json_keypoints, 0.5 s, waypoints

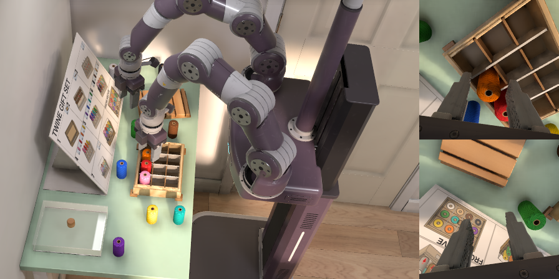R 470 -177 99, 1 0 -100, -71 70 -1, 46. L 383 4 71, 1 0 -100, -71 70 -1, 49. Base. Camera 335 1106 1522, -7 -63 -77, -99 -4 13
{"right": {"points": [469.0, -177.1, 219.3, 493.5, -200.4, 99.6, 446.8, -154.5, 99.0]}, "left": {"points": [382.2, 3.8, 190.8, 358.4, 28.0, 70.6, 407.9, -20.7, 71.1]}, "base": [0.0, 0.0, 0.000]}

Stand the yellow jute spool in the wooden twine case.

{"right": {"points": [468.6, -176.8, 219.6, 493.2, -200.1, 99.9, 446.4, -154.2, 99.3]}, "left": {"points": [366.7, 89.9, 219.4, 344.0, 113.1, 99.2, 391.3, 66.5, 99.6]}}
